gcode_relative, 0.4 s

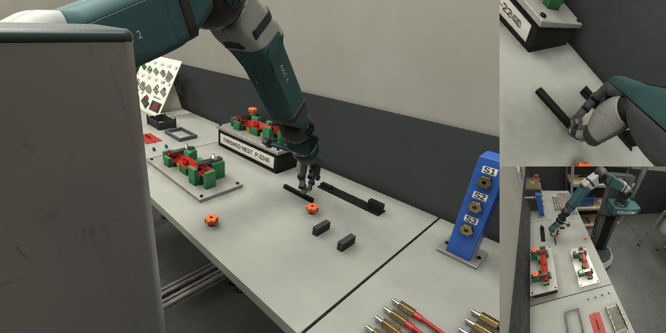R 259 -653 24, 0 0 -100, 27 -96 0, 8, tips 16 30 124, 16 62 125, 6 45 63. Base. Camera -302 -76 445, 75 -51 -42, -55 -83 3

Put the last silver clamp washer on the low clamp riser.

G91 G1 X48.4 Y32.3 Z46.8 A-0.1 B-0.2 C4.6 S0.0
